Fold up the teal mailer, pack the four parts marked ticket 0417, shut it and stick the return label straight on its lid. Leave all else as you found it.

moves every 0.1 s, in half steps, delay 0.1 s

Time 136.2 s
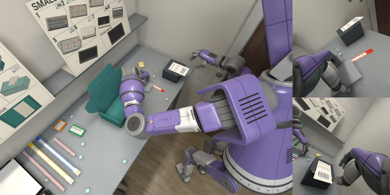C556 R571655415464585539443447563035t515522624i521572625m504572625r488572622e655678363 L497689401500600502452502412072t517497624i521413626m504407625r487414622e494641308

L502490499t499466496r501504499e496490499
L500484500e494488500
L498476501
L500476500
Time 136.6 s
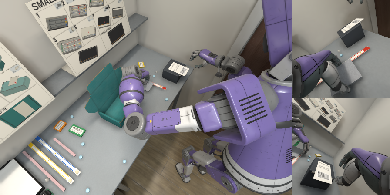C556 R571656415464585539443447563035t515522624i521572625m504572625r488572622e655678363 L497687401501600502452502412071t516496624i521413626m504408626r488413621e493640307

L500480500t498467496r500505500
hold
hold
hold
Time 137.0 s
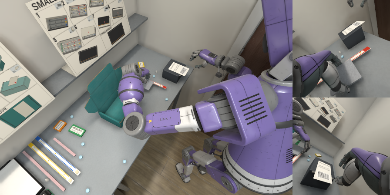C556 R571655415464585539443447563035t515522624i521572625m504572625r488572622e655678363 L497684401501600502452502412071t515496624i521413626m504408626r487413621e493639307

hold
hold
L501480502
L500460500
L495438495
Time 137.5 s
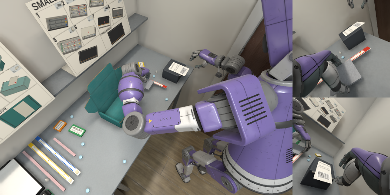C556 R571655415464585539443447563035t515522624i521572625m504572625r488572622e655678363 L497680401501600502452502412071t515496624i521413626m504408626r487413621e492637307

L489428484500498500500
L474438466
L460462447500498500500
L451484437500498500500
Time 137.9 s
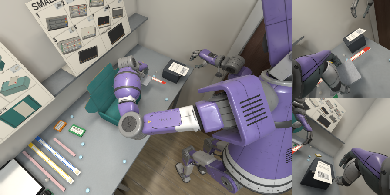C556 R571655415464585539443447563035t515522624i521572625m504572625r488572622e655678363 L492668394500600502453502411071t515496624i521413626m504408626r487413621e489630301

L446496434500496500500
L445502432t501468496m500507499r500507500
L445500432500498500500
L445500432500498500500e496430451
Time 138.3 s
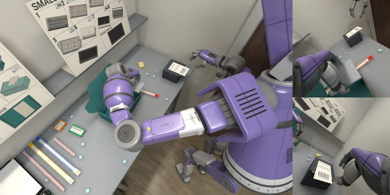C556 R571655415464585539443447563035t515522624i521572625m504572625r488572622e655678363 L480668380500600503455502411068t514496624i521413626m504412625r487412621e488620288

L448504434500496500500
L449516438
L455534446498498501500
L471558463498498501500
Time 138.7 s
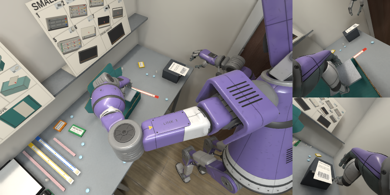C556 R571655415464585539443447563035t515522624i521572625m504572625r488572622e655678363 L470671367500600503457502410068t514496624i521413626m504412625r487412621e488604282

L486574479499496502500
L498572492
L499556498
L500538500500500500500
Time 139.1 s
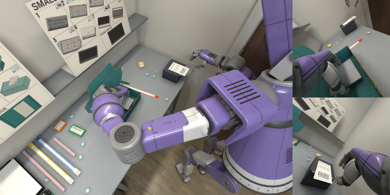C556 R571655415464585539443447563035t515522624i521572625m504572625r488572622e655678363 L468685364499600502459502409068t514496624i521413626m504412625r487412621e488613282

L500524500
L500510500t502468496
hold
hold
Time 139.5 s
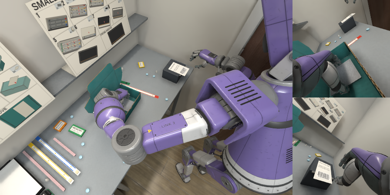C556 R571655415464585539443447563035t515522624i521572625m504572625r488572622e655678363 L468688364499600502459502409068t515496624i521412626m504412625r487412621e489616282

hold
hold
hold
L499502498t501475498i500513499m500505499r500505500
Lt500492500i500504500m500502500r500502500
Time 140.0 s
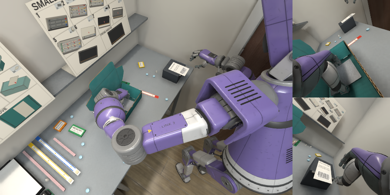C556 R571655415464585539443447563035t515522624i521572625m504572625r488572622e655678363 L468689364499600502459502409068t515495624i521412626m504412625r487412621e489616282

Lt500501500i500499500m500499500r500499500
L500502500t500501500i500499500m500499500
Lt500501500i500498500m500498500r500498500
Lt500502500i500498500m500497500r500497500
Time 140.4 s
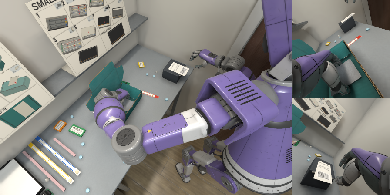C556 R571655415464585539443447563035t515522624i521572625m504572625r488572622e655678363 L468689364499600502459502409072t516498624i521410625m504411625r487411621e489616282

Lt500505500i500495500m500494500r500494500
Lt499505500m500494500
Li500498500m500494500
Lt499500500
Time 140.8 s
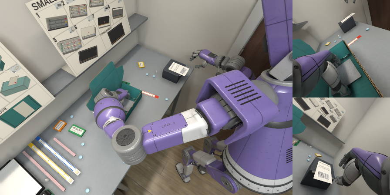C556 R571655415464585539443447563035t515522624i521572625m504572625r488572622e655678363 L468689364499600502459502409082t515503624i521406626m504406625r487405621e489616282

L499496498t500498500m500497500
L495470491
L494442485t500494501i500502500m500502500
L496428485t500499500i500499500m500502500
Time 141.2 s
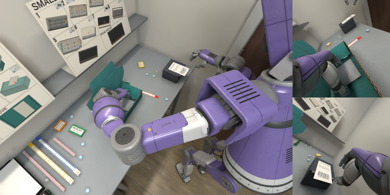C556 R571655415464585539443447563035t515522624i521572625m504572625r488572622e655678363 L467683362499600502459502409080t515500624i521407626m504404626r487405621e488607282

L500426492i500499500
L507432509t500502500
L518440526
L525454545t500501500
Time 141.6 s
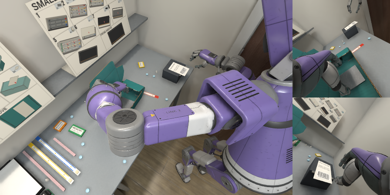C556 R571655415464585539443447563035t515522624i521572625m504572625r488572622e655678363 L468668364499600502459502409080t515500625i521406626m504406626r487405621e488590284

L527470552
L518488534
L506496513
hold
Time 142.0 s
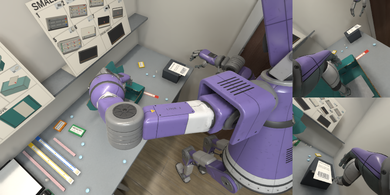C556 R571656415464585539443447563035t515522624i521572625m504572625r488572622e655678363 L472664371499600502459501409080t515501624i521406626m504406626r487405621e487590287

hold
hold
hold
B499501502
B499505507
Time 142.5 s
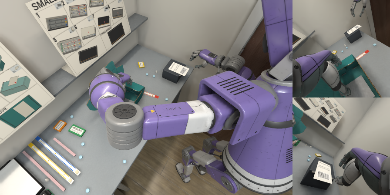C556 R571656415464585539443447563035t515522624i521572625m504572625r488572622e655678363 L472664371499600502459502409080t515501624i521406626m504406626r487405621e487590287

B498510514
B496515521
B495519528
B494523534
